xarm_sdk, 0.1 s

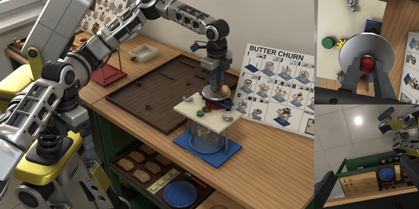R 248 -199 332, 0 0 -100, -91 41 0, 110. L 511 288 248, 1 0 -100, 44 90 0, 23. Base. Camera 756 -806 970, -33 75 -58, 93 35 -7
right.set_servo_cartesian([248.3, -198.9, 331.5, -180.0, -0.1, -114.1])
right.set_gripper_position(850)
left.set_servo_cartesian([510.5, 287.9, 247.6, 179.8, 0.4, 153.8])
left.set_gripper_position(175)
base.move(0.0, 0.0, 0.0)

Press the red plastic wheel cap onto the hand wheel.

right.set_servo_cartesian([249.5, -198.4, 331.6, -180.0, -0.2, -114.1])
left.set_servo_cartesian([509.3, 288.1, 233.5, 180.2, -0.2, 153.8])
left.set_gripper_position(0)
